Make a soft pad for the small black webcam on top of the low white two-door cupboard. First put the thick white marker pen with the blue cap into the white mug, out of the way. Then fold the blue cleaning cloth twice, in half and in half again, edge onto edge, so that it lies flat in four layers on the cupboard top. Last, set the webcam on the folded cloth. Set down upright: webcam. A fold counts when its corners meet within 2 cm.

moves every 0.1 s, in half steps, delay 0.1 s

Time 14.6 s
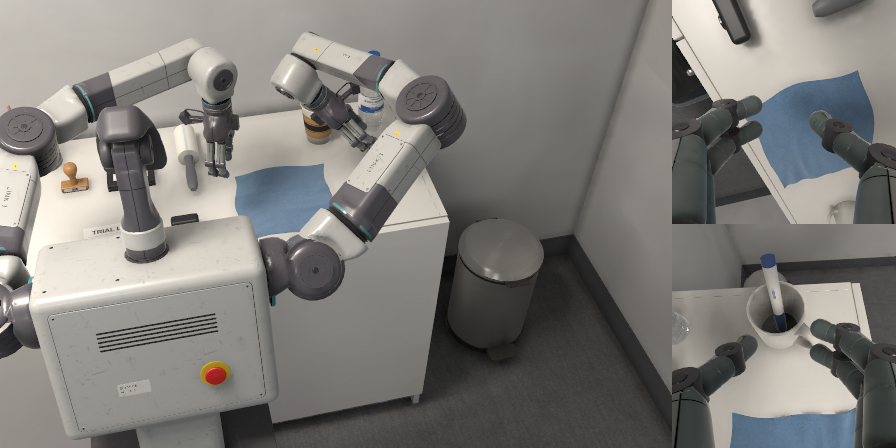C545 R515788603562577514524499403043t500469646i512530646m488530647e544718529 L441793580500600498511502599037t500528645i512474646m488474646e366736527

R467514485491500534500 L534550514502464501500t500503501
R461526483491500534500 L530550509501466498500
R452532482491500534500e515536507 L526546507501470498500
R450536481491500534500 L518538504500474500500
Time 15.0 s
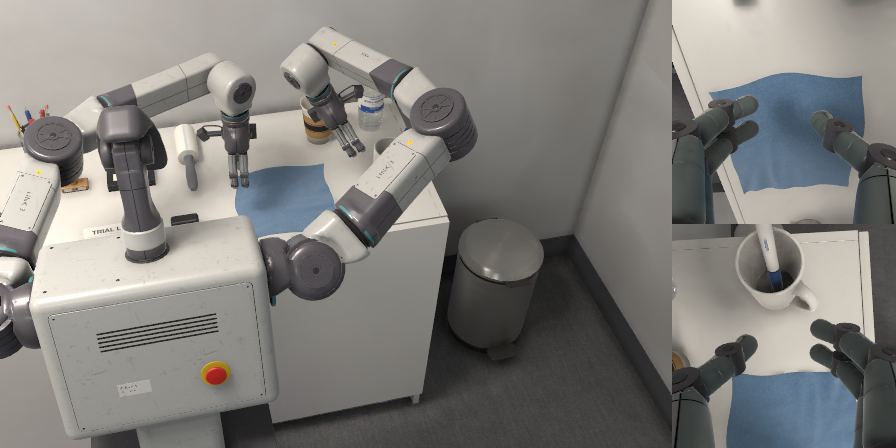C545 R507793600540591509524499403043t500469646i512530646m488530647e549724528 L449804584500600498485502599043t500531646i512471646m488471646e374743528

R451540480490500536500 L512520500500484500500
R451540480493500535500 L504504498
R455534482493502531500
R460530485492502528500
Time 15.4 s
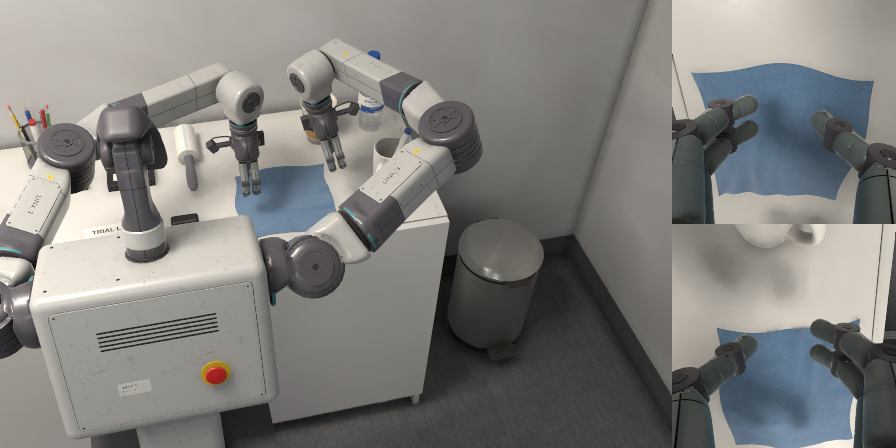C545 R498801597519598503524498403043t500469646i512530646m488530647e551729528 L451808585500600498475502597043t500531646i512471646m488471646e376744528

R468524487494500525500
R476518490497500517500
R486508492499500509500
hold
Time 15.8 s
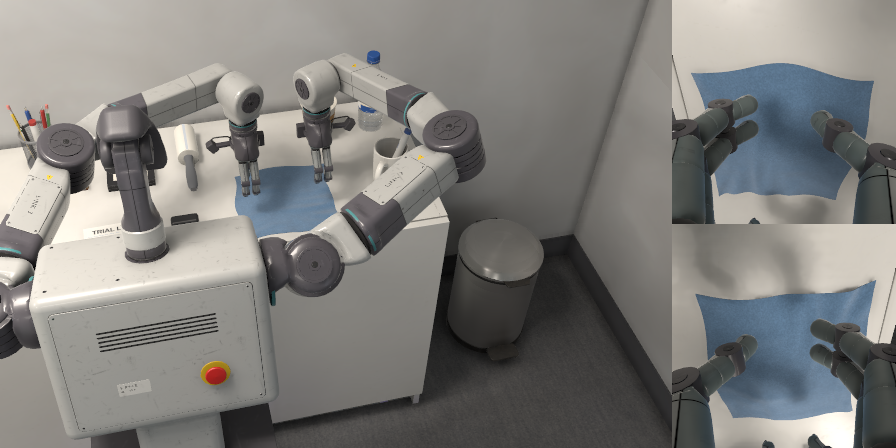C545 R490807595502600499524498403043t500469646i512530646m488530647e553733527 L451808585500600498476502597043t500531646i512471646m488471646e376744528

hold
hold
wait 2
L496494495
hold
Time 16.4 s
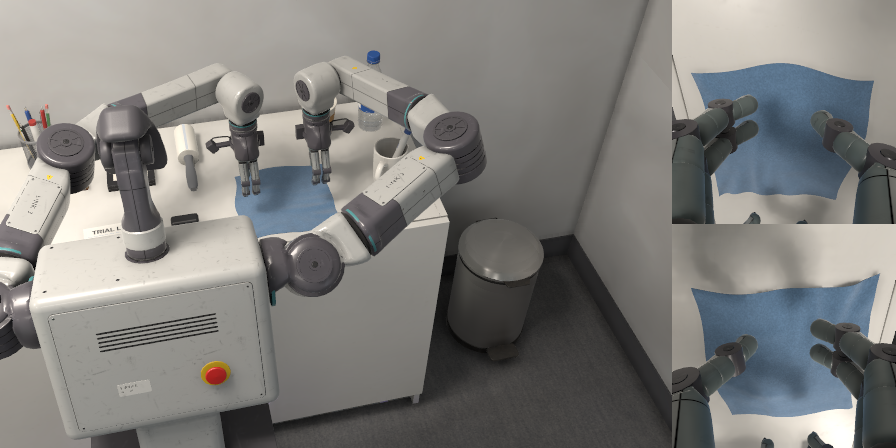C545 R490807594500600499524499403043t500469646i512530646m488530647e553734527 L451808585500600498476502597043t500531646i512471646m488471646e376744528

hold
hold
R499518497 L496518495
R501538498 L493538493
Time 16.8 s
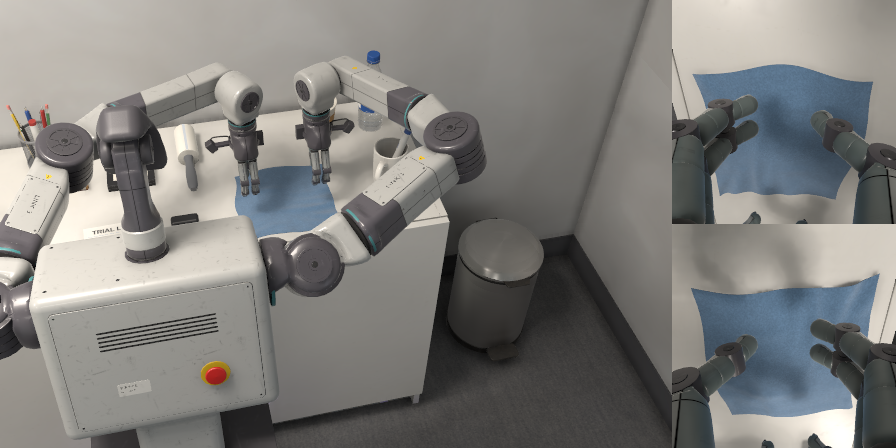C545 R490808594500600499524499403043t500469646i512530646m488530647e553734527 L451808584500600498476502597043t500531646i512471646m488471646e375745528

R501548498 L491546495
R500544500499498502500 L490542496503500499500
R499536497 L493536496
R499528497500500500500 L495528497
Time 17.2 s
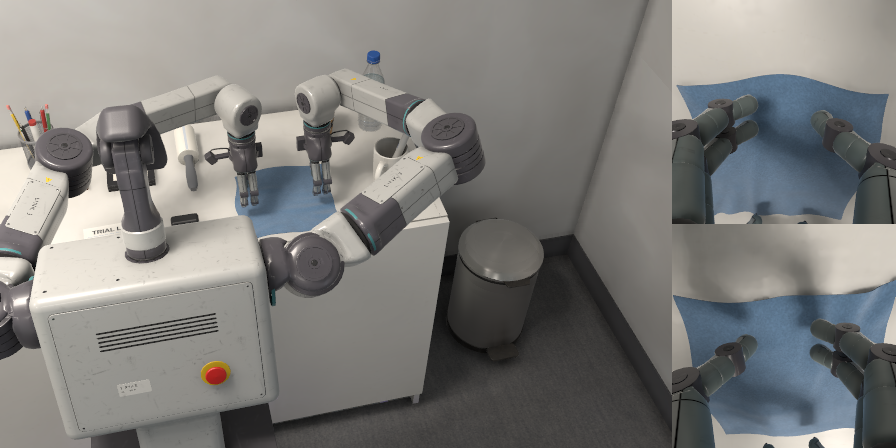C545 R490818594500600498525498403043t500469646i512530646m488530647e553736529 L449818584500600498476502597043t500531646i512471646m488471646e373749529

R499522497e496512510 L498522496
R499518497 L498520496
R499510497 L499510497
hold
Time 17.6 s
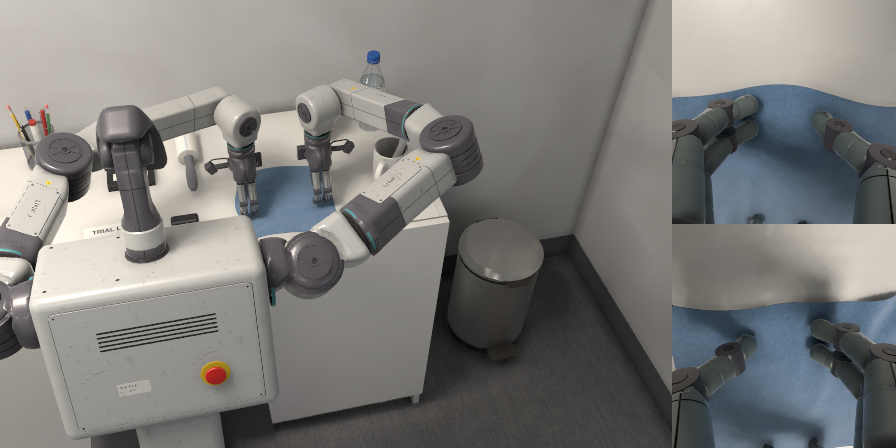C545 R490823594500600498524498403043t500469645i512530646m488530647e553738530 L449823584501600499476501597043t500531646i512471646m488471646e373751529

hold
Rt500505500i500495500m500495500 Lt500495500i500504500m500504500
hold
Lt500495500i500504500m500504500
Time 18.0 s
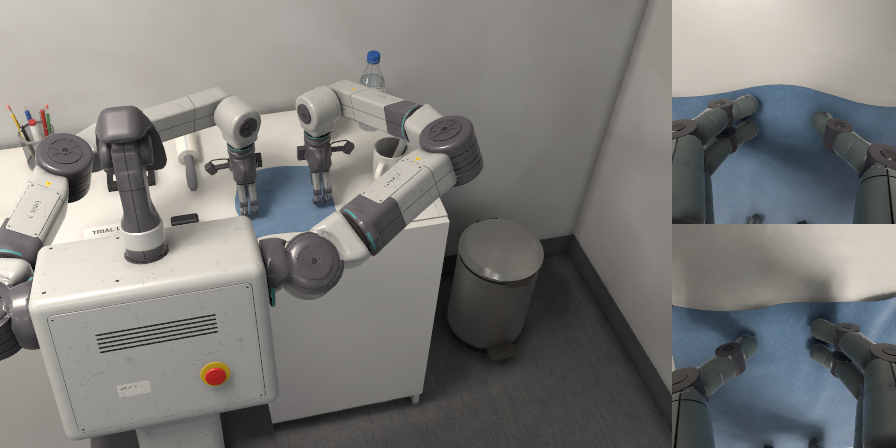C545 R490823594500600499524499403042t500470645i512529646m488529646e552738530 L449823584501600499476501597042t500531646i512471646m488471646e374751529

Rt500504500i500496500m500495500 Lt500495500i500504500m500504500
Rt500504500i500496500 Lt500495500i500504500m500504500
Rt500504500i500496500m500495500 Lt500495500i500504500m500504500
Rt500504500i500496500m500496500 Lt500495500i500504500m500504500
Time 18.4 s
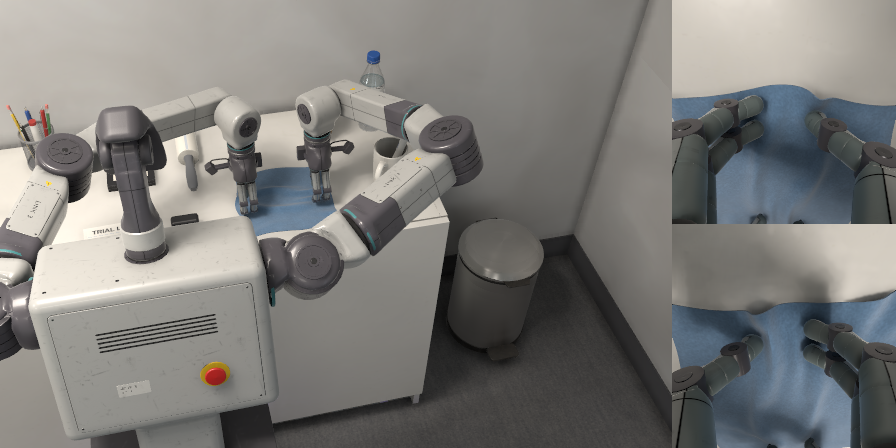C545 R490823594500600499524499403032t500475645i512523646m488523646e552738530 L449823584501600499476501597032t500525645i512476646m488476646e374751529

Rt500504500i500496500m500496500 Lt500496500i500504500m500504500
Rt500504500i500496500m500496500 Lt500496500m500504500
Ri500496500m500496500 Lt500496500i500503500m500504500
Rt500503501i500496501m500496501 Lt500496501i500503501m500504501
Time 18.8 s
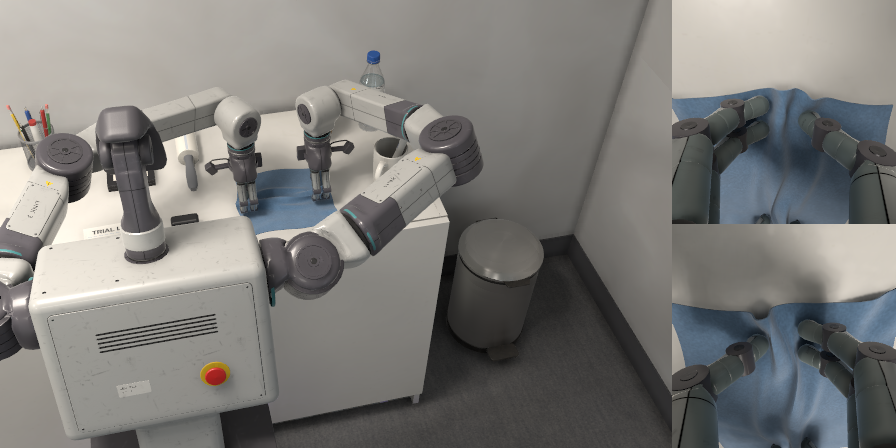C545 R490823594500600499525499403022t500479645i512519646m488518646e552738530 L449823584501600499476501597022t500520645i512480646m488481646e374751529

Rt500503501i500496501m500496501 Lt500497501i500503501m500504501
Rt500503500i500496500m500496500 Lt500496500i500504500m500504500
Rt500504500i500495500m500495500 L497504498t500495500i500505500m500506500
Rt500504500i500495500m500495500 Lt500495500m500505500
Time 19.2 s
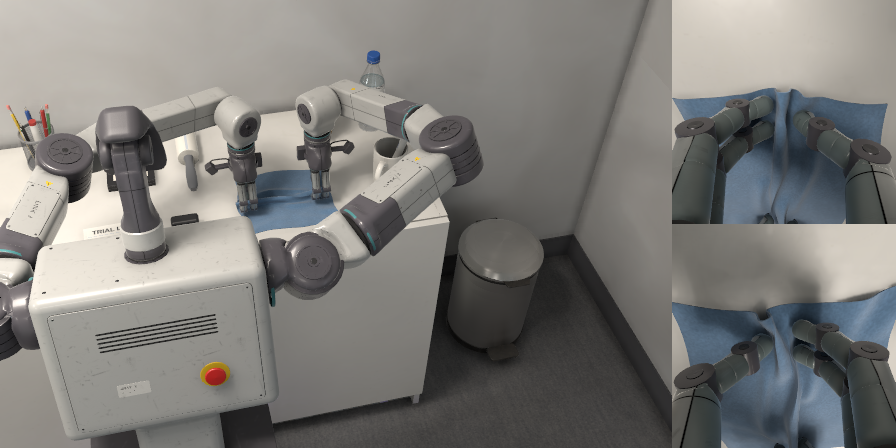C545 R490823594500600498524498403013t500483645i512514646m488513647e552738530 L449823584501600499476501597013t500515645i512485646m488486647e374751529

Rt500504500i500496500m500495500 Lt500496500i500504500m500505500
Rt500504500i500495500m500495500 Lt500496500i500504500m500505500
Rt500504500i500496500m500495500 Lt500496500i500504500m500505500
Ri500496500m500496500 Li500503501m500504501
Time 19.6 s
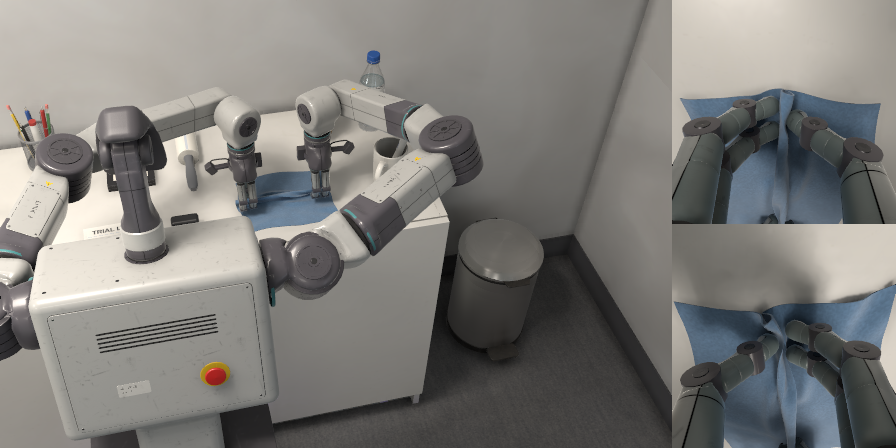C545 R490823594500600498524498403004t500488645i512509646m488508646e552738530 L449823584501600499476501597002t500510645i512489646m488491646e374751529

Rt500503501i500496501m500496501 Lt500497501i500503501m500504501
Rt500503500i500496500m500496500 Lt500496500i500504500m500505500
Rt500504500i500495500m500495500 Lt500497500i500505500m500501499
R501504498t500503499i500497499m500497499 Lt500500499i500506500m500501499
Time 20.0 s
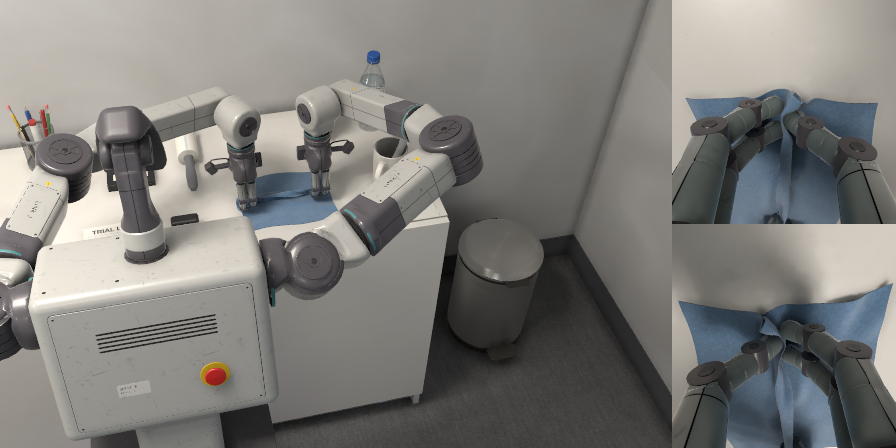C545 R490823594500600498524498403000t500490646i512505647m488504647e552738530 L449823584501600499476501597000t500508646i512492647m488494648e374751529

Rt500510496i500493497m500492497 Li500506499
Rt500516493i500488494m500487494 Lt500495498i500503498m500505498
Rt500517491i500487493m500486493 Lt500488495i500506496m500509496
Lt500483492i500510494m500513494
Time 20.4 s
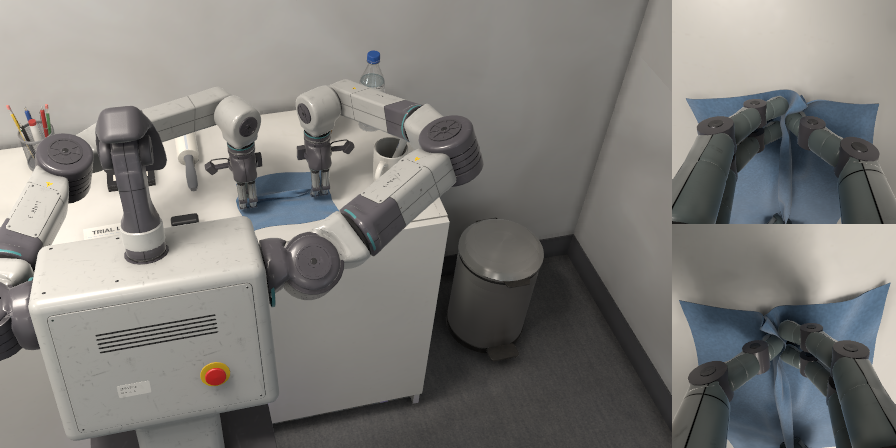C545 R490823594500600498525498403000t500491646i512503647m488503647e552738530 L449823584501600499476502597000t500509646i512495647m488494647e374751529

Lt500482491i500513494m500514493
Lt500483492m500513494
Lm500513494
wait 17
R501500498 L498500496
R501498498 L498498496
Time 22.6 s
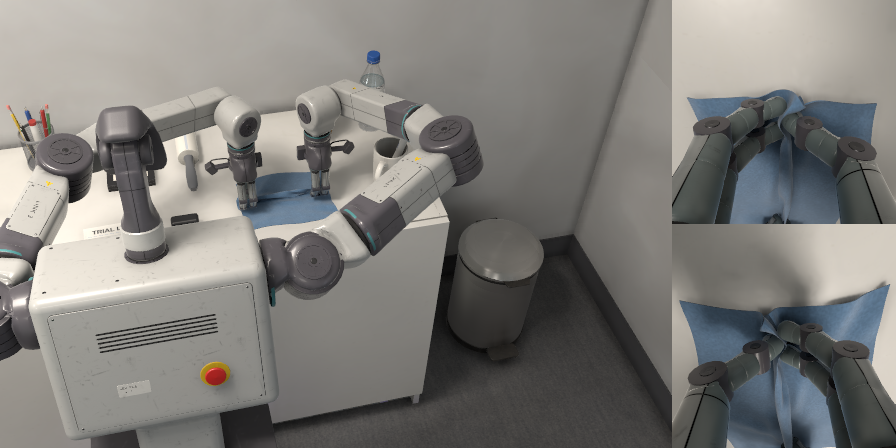C545 R490823594500600498525498403000t500491645i512503646m488503647e552738530 L449823584501600499476501597000t500507645i512494646m488495646e374751529

R501494498 L498494496
R502488497 L496488495
R500482496 L495482497
R499476497 L497478498i500513494
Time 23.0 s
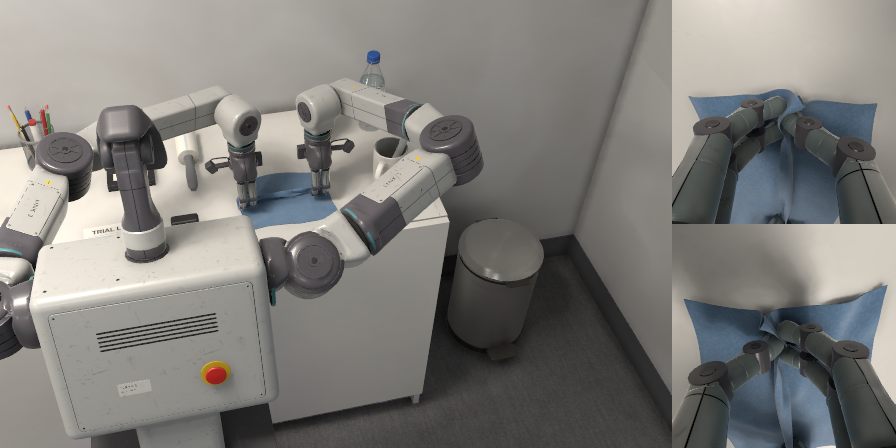C545 R490822594500600498525498403000t500491645i512503646m488503647e553737530 L449822584501600499476502597000t500506645i512494646m488495647e374750529

R499476497 L497476498
R501478498 L498478496
R501482498 L497482498
R501486498 L497488498
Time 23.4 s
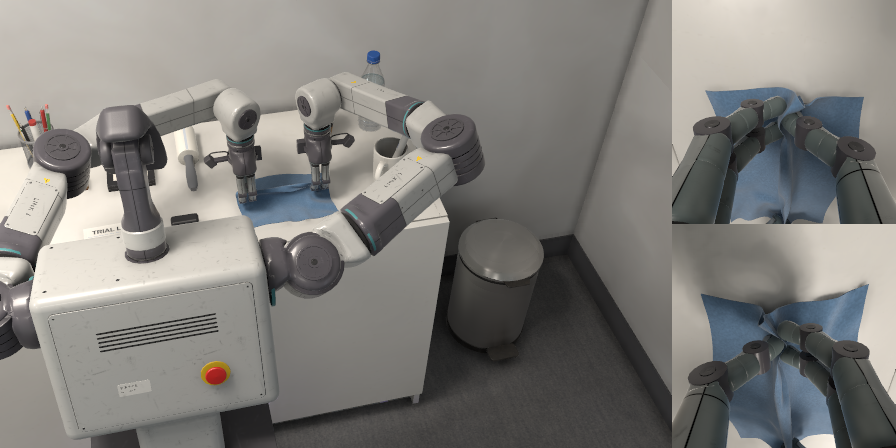C545 R490817594500600498525498403000t500491645i512503646m488503647e553736529 L449818584501600499476501597000t500506645i512494646m488495647e373748529

hold
L498496496
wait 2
R498482508 L494482506502500492500
R493468519503500499500 L490466517507500485500
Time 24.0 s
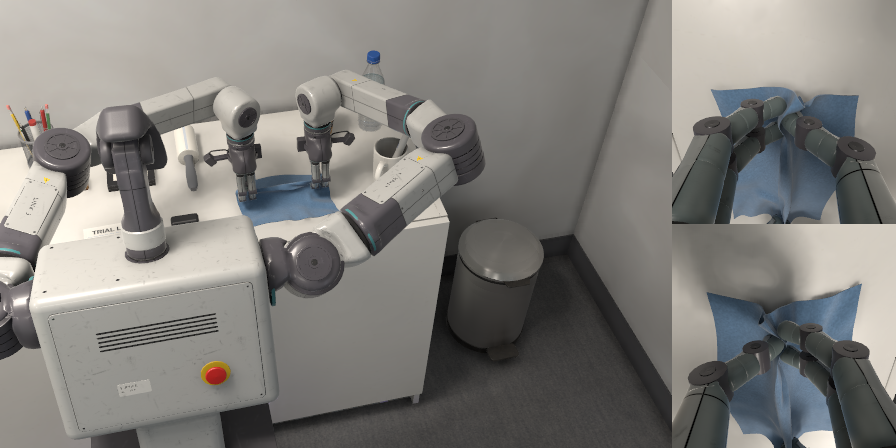C545 R490816594500600498525498403000t500491645i512503646m488503647e553736528 L449817584501600499476501597000t500506645i512494646m488495647e373748528

R490454531504500500500 L484454530508500479500
R489446538 L483448536507500476500
R488444542 L482446541506500478500
R488448542 L485448540504500482500
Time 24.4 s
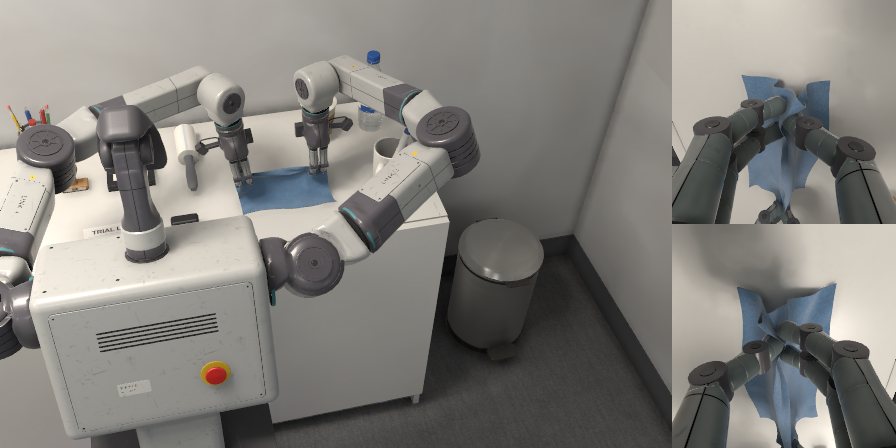C545 R488808600500600500525500403000t500491645i512503646m488503647e550732531 L448809590514599503476500597000t500506645i512494646m488495647e366746529

R491456534e472490523 L489456533504500486500
R495466523 L491466523504500490500
R502490497506500501500 L497488498508500498500
R506512471512500503500 L504512470511500509500
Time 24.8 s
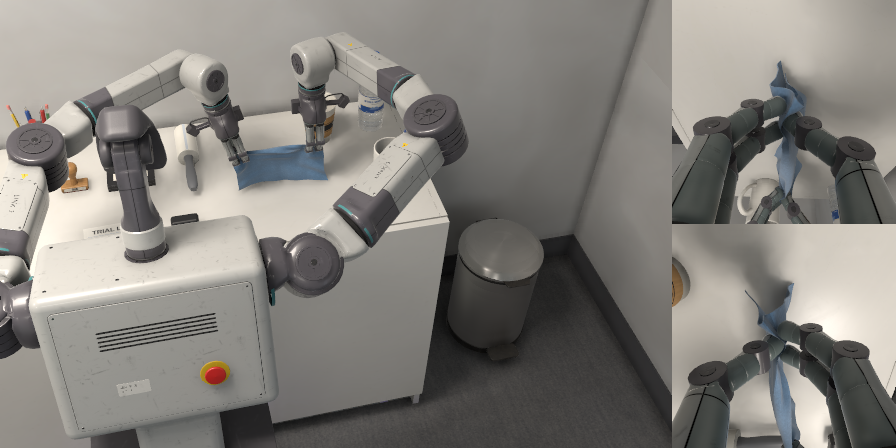C545 R487800608500600499525499403000t500491645i512503646m488503647e545729534 L446800598524597506476500597000t500506645i512494646m488495647e363745529

R513524447518500504500 L512524446514498520500
R518526436520502505500 L515526437514496527500
R518532432523502505500 L517530430516496531500
R516534432525500506500 L516534432517496529500
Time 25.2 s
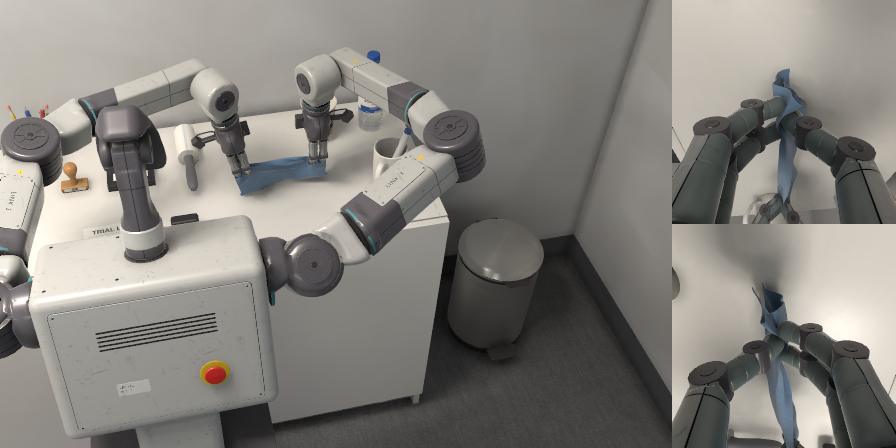C545 R489805598496599513524513404000t500491645i512503646m488503647e559736521 L448805587509598516475486596000t500506645i512494646m488495647e364739528

R516540432525500506500 L515540434519496523500
R515542434522500506500 L514542436520498517500
R513542440518500504500t500516492 L510542441519498511500
R512544442517500503500 L509544442516500508500
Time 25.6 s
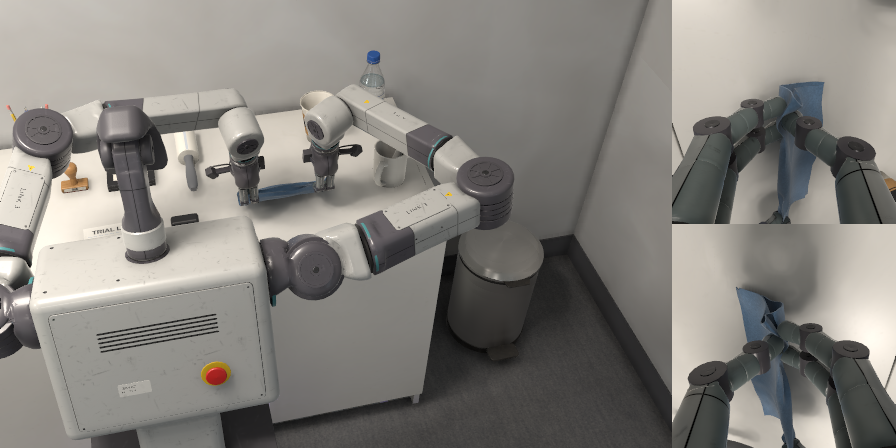C545 R492812587492596528523529407000t500491645i512503646m488503647e568749509 L451813576495596528477471593000t500506645i512494646m488495647e368735526

R510536452512500503500 L506536452511500505500
R507524465e511540460 L506524464
R504512479 L502514478
hold
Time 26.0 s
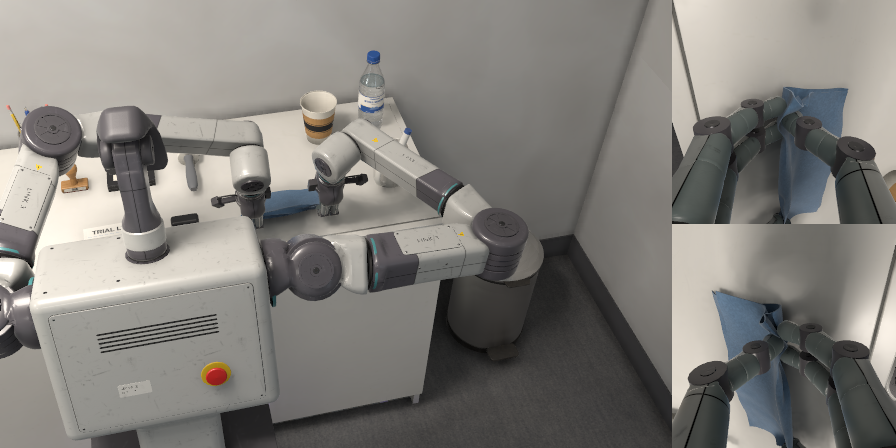C545 R494820577490593536523537410000t500491645i512503646m488503647e572764496 L454820567491593537478462590000t500506645i512494646m488495647e372733526

hold
hold
R502496497i500488494 L499496495t500485492
R501496494t500507495i500497497m500496496 L500496493t500493495i500504497m500504497
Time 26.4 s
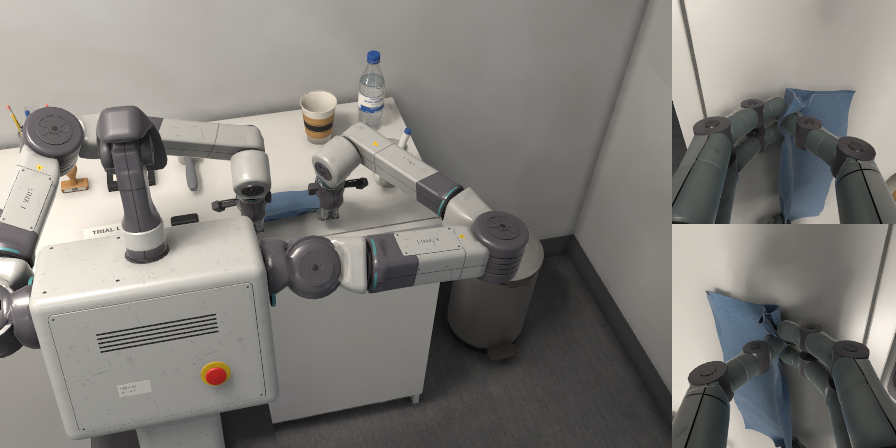C545 R494821576490593536523537410000t500491645i512503646m488503647e572764495 L454821566491593536478463590000t500506645i512494646m488495647e373733526

R502496492t500491499i500514500m500513499 L499496490t500510500i500489500m500488500
R502494489t500480501i500525501m500524500 L498496487t500522500i500479500m500478500
R502494485t500478502i500526501m500526501 L499494486t500524501i500477501m500476500
R502494482t500485501i500516500m500517500 L503494483t500516500i500485500m500485500
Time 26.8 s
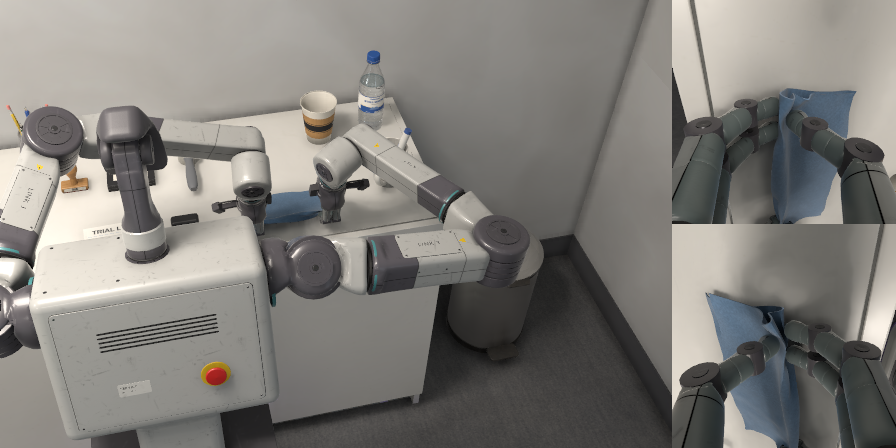C545 R495821575490593536523537410012t500484644i512513646m488513646e572766494 L454821564491593536478463590012t500515645i512486646m488486646e373733526

R504492479t500494500m500507500 L505494480t500506500
R505490477t500499500i500502500 L505492477i500498500
R503488476 L505488477
R503486476 L503484476
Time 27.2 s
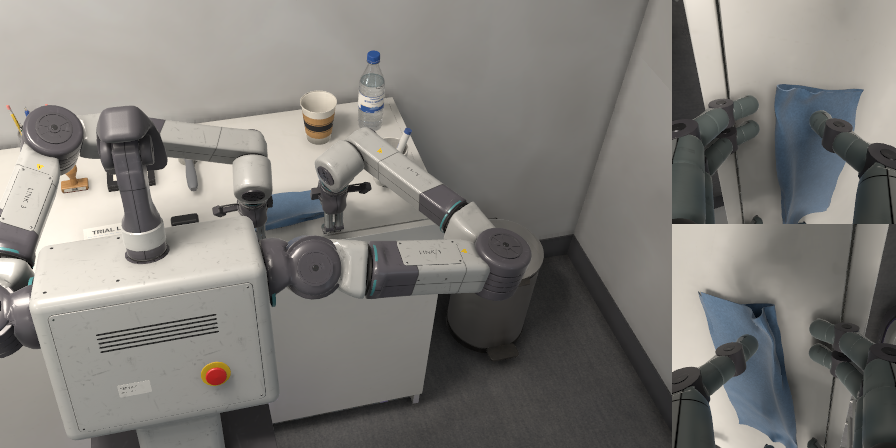C545 R496820571490593536523537410042t500470646i512529646m488529646e573770489 L455820561491593536478463590042t500530645i512471646m488471646e373732525

R504482474 L504482474
R506478475 L506478475
R505474477 L505476477
R503472480500502500500 L501470479
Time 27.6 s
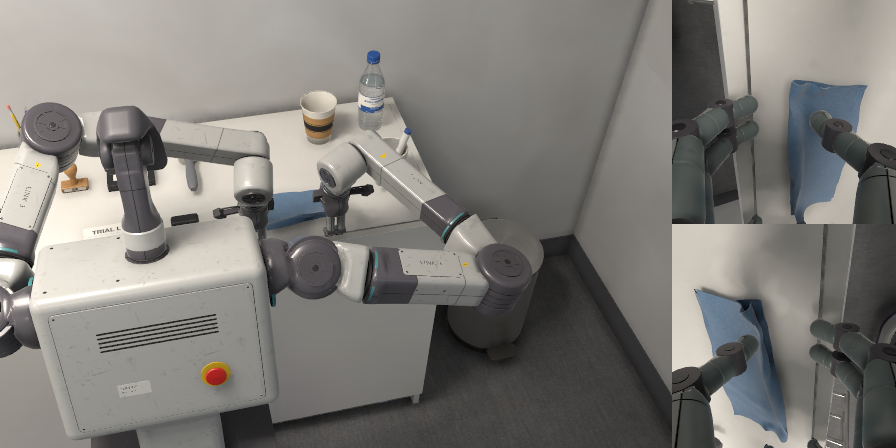C545 R497817567490593536523537410042t500470646i512529646m488529647e573775484 L456817556491593536478463590042t500530645i512471646m488471646e373730525

R500474488497510501500 L483458485496500500500
R498478496496518502500 L466446491489500498500
R497476501493526503500 L447432495484500495500
R496472502492530505500 L435424495483500494500
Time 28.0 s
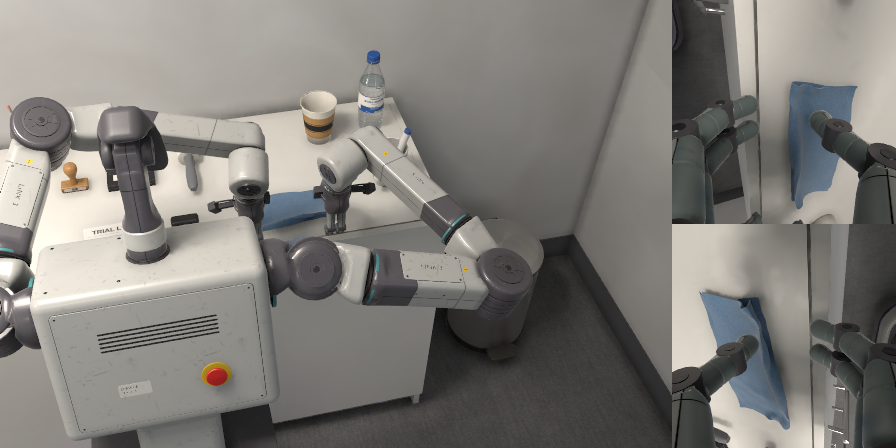C545 R498812564492593535514536408042t500470646i512529647m488529647e573774486 L452807553492595532477467592042t500530645i512471646m488471646e364725524

R497470501491534504500 L419430502482500496500
R499468502491536504500 L406444508483500497500
R495470504492536505500 L398462513488500497500
R491472506492534505500 L394470517491498499500
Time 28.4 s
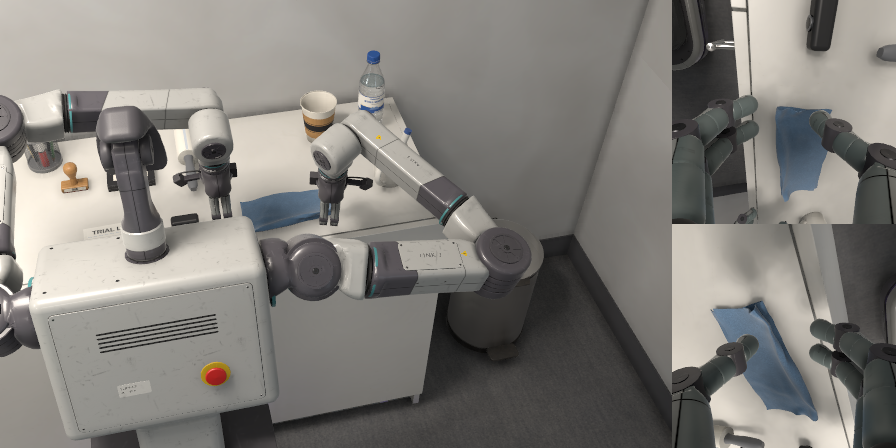C545 R497806565498595530489530405042t500470646i512529646m488529647e572767493 L434794554496598520477480595042t500530645i512471646m488471646e343724520

R485476509490534505500 L392474519491500499500
R480480514490536505500 L395474518491500499500
R475482518492536505500 L391474520491500499500
R472482518492536505500 L391474520491500499500
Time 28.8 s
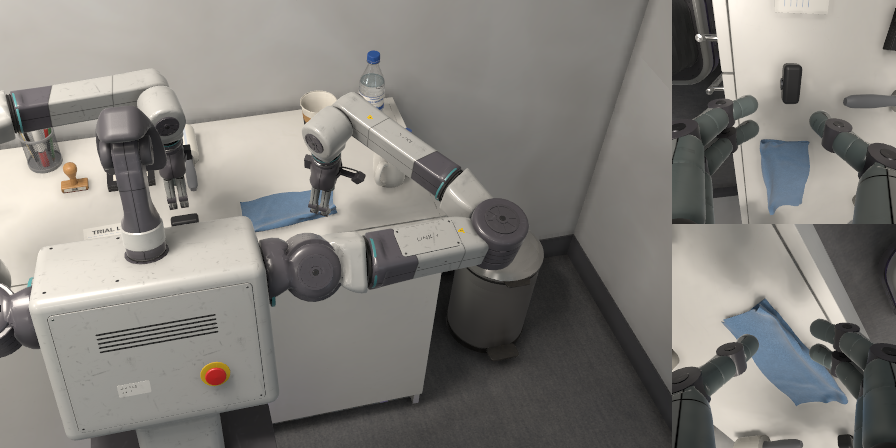C545 R495802567500597524467523409042t500470646i512529647m488529647e571758500 L415790558497599515476485596042t500530645i512471646m488471646e329725515

R471484520491536506500 L390474519489500498500e433508459
R471484520491534506500 L392476519492500498500
R472484518491534506500 L392474519492500498500
R472484518492536505500e471458543 L392476519491498499500
